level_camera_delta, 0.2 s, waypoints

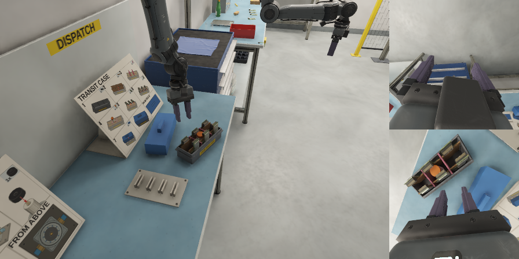R -49 576 780, 10 98 -19, -90 0 -45, 36. L 746 496 1277, 0 100 0, -50 0 -86, 94. Base. Camera 708, 0 64 77, 100 1 0

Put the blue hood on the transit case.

R478499506506516503500 L500500500 B500500500
